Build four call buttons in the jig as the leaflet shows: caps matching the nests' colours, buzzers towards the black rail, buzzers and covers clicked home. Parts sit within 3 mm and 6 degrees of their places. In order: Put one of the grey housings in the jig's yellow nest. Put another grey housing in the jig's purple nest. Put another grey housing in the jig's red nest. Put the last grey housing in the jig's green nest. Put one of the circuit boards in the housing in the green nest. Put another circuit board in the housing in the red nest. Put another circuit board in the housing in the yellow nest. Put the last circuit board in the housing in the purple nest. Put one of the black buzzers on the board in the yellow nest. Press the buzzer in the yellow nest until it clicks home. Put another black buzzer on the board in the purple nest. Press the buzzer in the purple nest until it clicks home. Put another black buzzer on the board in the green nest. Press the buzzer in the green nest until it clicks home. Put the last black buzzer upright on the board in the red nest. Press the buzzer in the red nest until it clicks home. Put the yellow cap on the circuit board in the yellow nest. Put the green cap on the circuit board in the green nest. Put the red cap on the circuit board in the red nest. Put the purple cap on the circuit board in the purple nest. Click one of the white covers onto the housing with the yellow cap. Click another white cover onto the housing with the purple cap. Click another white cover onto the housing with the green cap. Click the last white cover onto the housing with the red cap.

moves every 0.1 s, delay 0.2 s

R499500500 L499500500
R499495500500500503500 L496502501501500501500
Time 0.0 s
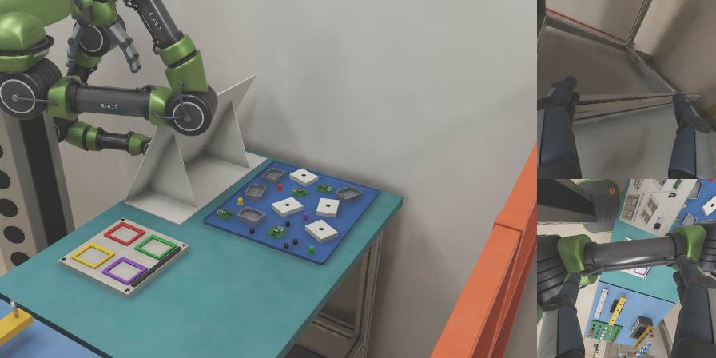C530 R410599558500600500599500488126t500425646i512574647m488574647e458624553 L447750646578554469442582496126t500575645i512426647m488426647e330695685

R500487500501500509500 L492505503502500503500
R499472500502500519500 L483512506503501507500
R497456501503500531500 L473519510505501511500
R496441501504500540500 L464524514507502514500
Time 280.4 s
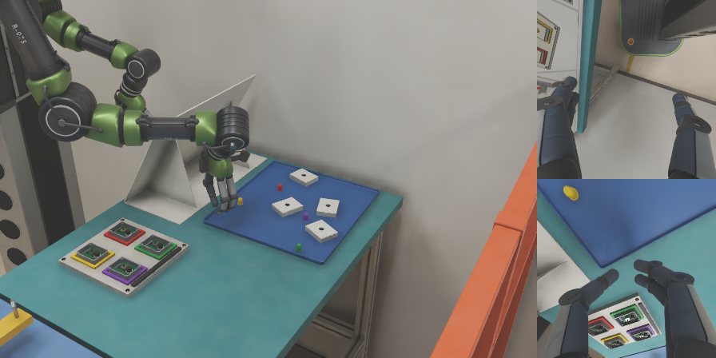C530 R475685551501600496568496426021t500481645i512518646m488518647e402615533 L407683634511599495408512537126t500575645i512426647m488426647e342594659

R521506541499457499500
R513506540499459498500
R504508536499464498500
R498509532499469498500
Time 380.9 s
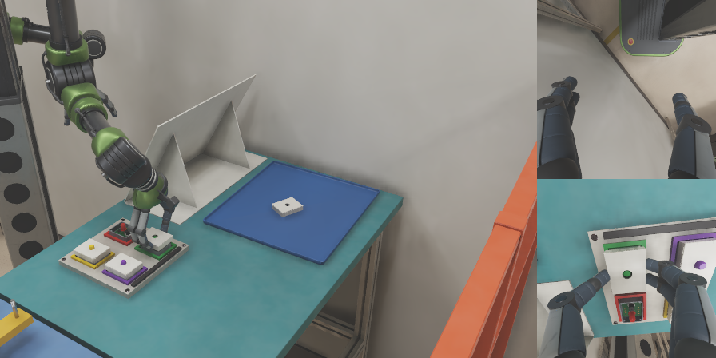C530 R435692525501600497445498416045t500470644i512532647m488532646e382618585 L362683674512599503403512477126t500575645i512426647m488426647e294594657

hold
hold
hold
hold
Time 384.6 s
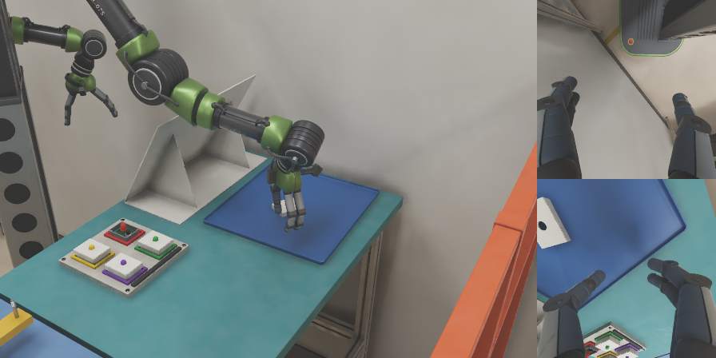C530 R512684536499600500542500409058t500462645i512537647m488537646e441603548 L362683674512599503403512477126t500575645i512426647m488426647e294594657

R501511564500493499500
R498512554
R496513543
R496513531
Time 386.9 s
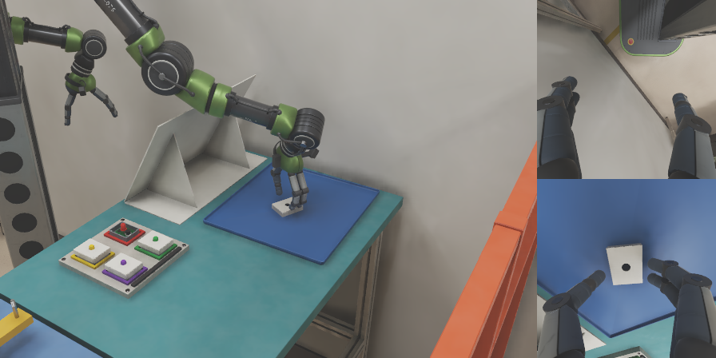C530 R514693570500600500553500415058t500462645i512537647m488537646e445604563 L362683674512599503403512477126t500575645i512426647m488426647e294594657

R499480459500504500500t500512500i500488500m500488500
R498479442500508500500t500503500i500497500m500498500
R496481431500511500500t500513497i500490498m500491498
R491483425500514500500t500502500i500499500m500499500
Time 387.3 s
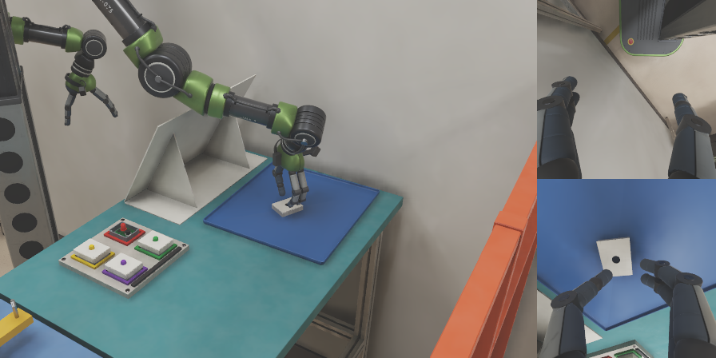C530 R514689564500600500552500414036t500473645i512525647m488526646e443605560 L362683674512599503403512477126t500575645i512426647m488426647e294594657

R484485424500516500500t500511497i500491498m500491498
R476487427499519500500t500498502i500500501m500499501
R467489432499521500500t500506499i500495499m500496499
R456491441499523500500t500496502i500502501m500502501
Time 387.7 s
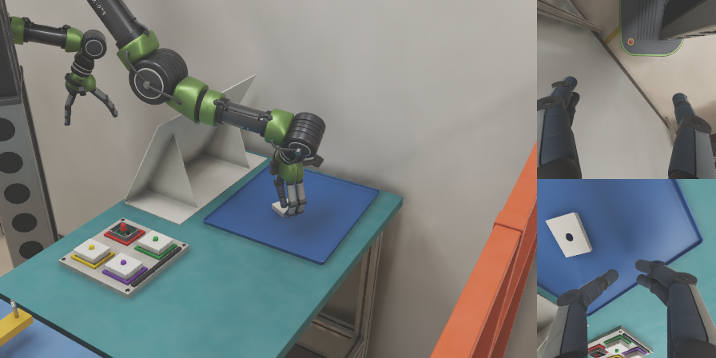C530 R512683540500600501539501408023t500481644i512520646m488521646e440605551 L362683674512599503403512477126t500575645i512426647m488426647e294594657

R447492450499525500500
R438494463499526501500
R432496475500526501500
R428498488500526500500
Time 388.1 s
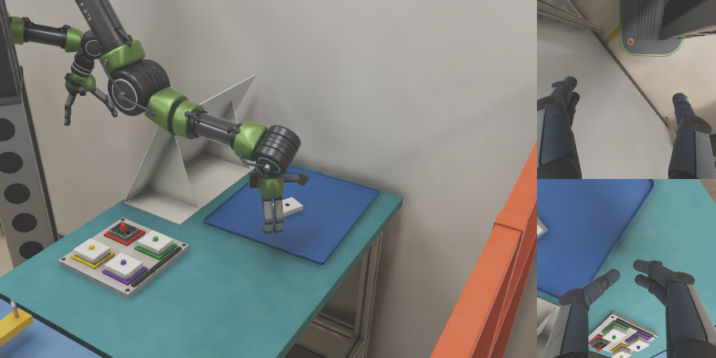C530 R497680517500600500511500401022t500480645i512519646m488519646e424611546 L362683674512599503403512477126t500575645i512426647m488426647e294594657

R426500498500525500500
R425501507499525500500
R426503514499523501500
R430505518500521501500
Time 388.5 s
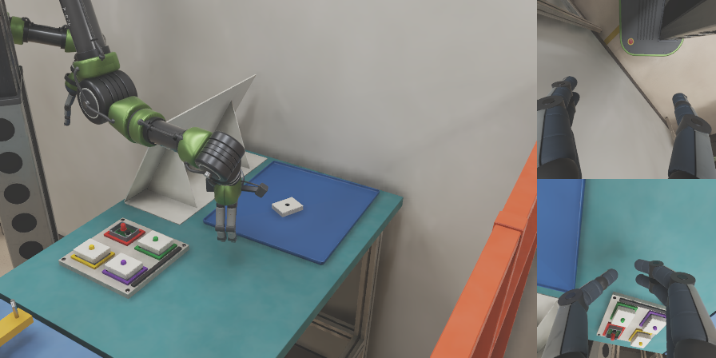C530 R476679513501600501485501401023t500479646i512519646m488520646e409617553 L362683674512599503403512477126t500575645i512426647m488426647e294594657

R435506521500519501500
R444507521500517501500
R452508520500514501500
R462509517500511500500
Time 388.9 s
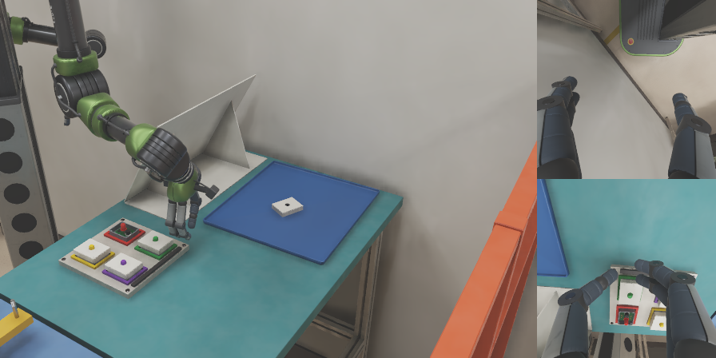C530 R453681518501600500460501408023t500479646i512519646m488520646e392620568 L362683674512599503403512477126t500575645i512426647m488426647e294594657

R470510514500508500500
R479511510
R487510506
R494507503
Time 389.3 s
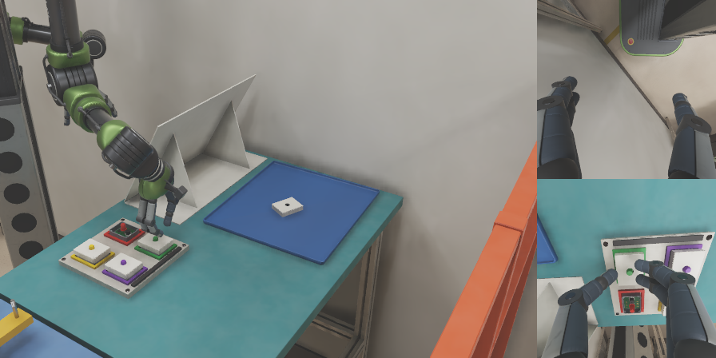C530 R439683524501600500448501415023t500479646i512519646m488520646e384619581 L362683674512599503403512477126t500575645i512426647m488426647e294594657

hold
hold
hold
hold
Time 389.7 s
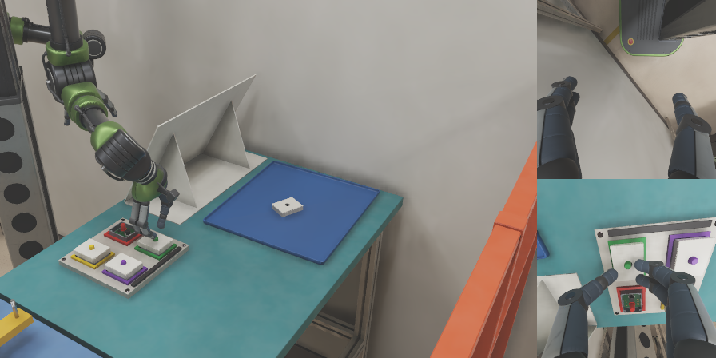C530 R436686526500600500446501416023t500479646i512519646m488520646e383618584 L362683674512599503403512477126t500575645i512426647m488426647e294594657

hold
hold
R500500500
hold
R501501500
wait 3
R500505500
R500511500
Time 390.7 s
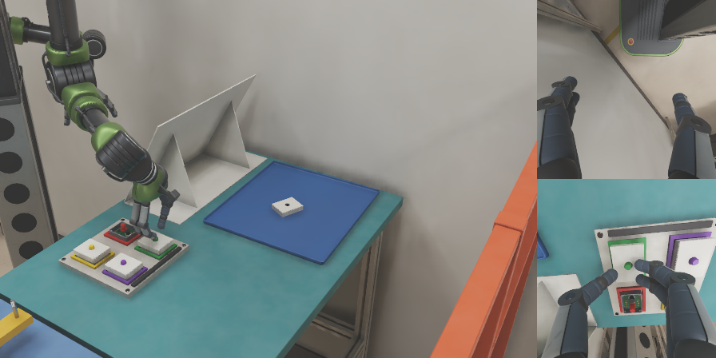C530 R436686526500600500446501416023t500479646i512519646m488520646e383618584 L362683674512599503403512477126t500575645i512426647m488426647e294594657

R500517500
R500519500
R500514501
hold
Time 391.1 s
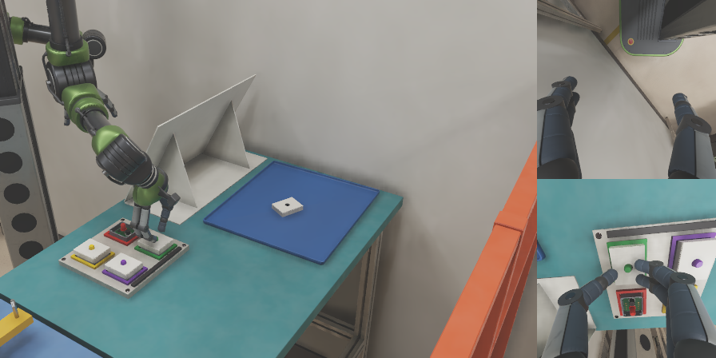C530 R436689526500600500446501416023t500479646i512519646m488520646e383618583 L362683674512599503403512477126t500575645i512426647m488426647e294594657

Rm500500501
Ri500501501
hold
hold
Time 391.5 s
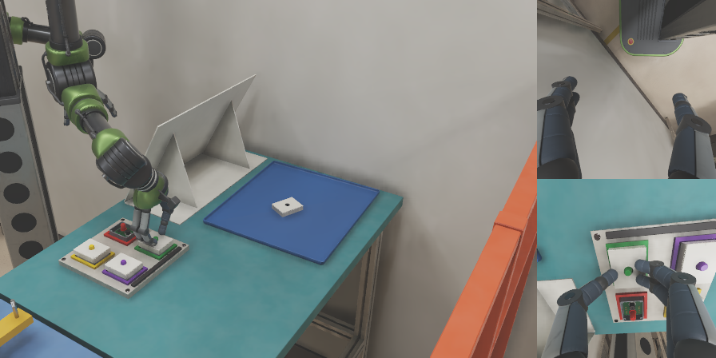C530 R436691526501600500446501416024t500479645i512520646m488520646e383618583 L362683675512599503403513477126t500575645i512426647m488426647e295594657

Rt500499501
hold
R500504500t500489501i500511501m500511501
R500497500t500478501i500522501m500521501
R507489496500498501500t500476500i500526500m500525500
